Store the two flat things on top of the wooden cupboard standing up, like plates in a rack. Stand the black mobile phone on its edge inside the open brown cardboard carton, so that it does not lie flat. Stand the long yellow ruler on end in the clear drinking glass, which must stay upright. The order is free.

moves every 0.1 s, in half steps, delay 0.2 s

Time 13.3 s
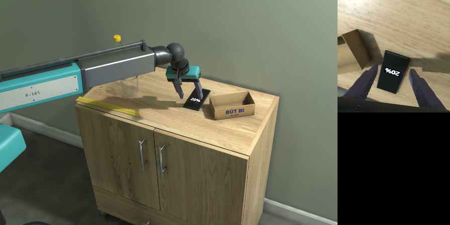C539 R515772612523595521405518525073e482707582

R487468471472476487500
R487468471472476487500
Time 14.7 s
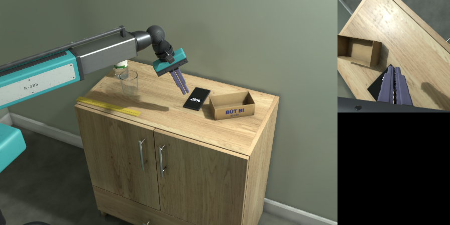C539 R509758601539592495409537482000e467697587

R520522534509512509540
R530532551512520514540
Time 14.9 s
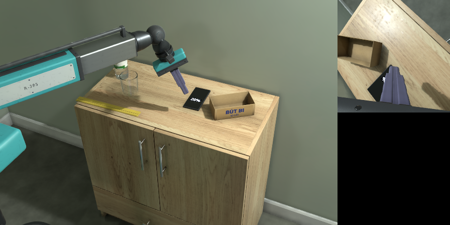C539 R510758601539592495409537483000e468696587

R533534556514526518540
R528530550515528516540
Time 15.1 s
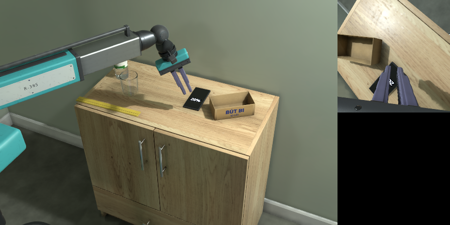C539 R513762607533594497406533492036e475698592

R521526542517528517540
R515522533517526517540
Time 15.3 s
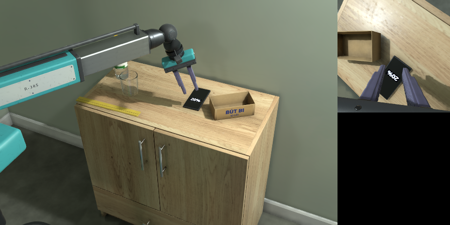C539 R516764612529596498404529500040e479699595

R513518529517526517538
R513516529517528517500
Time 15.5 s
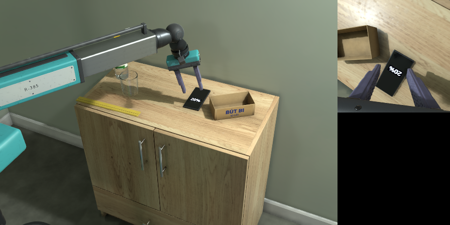C539 R517767616523597501403522512072e485701598

R513516529517528517500
R513514527515526516500
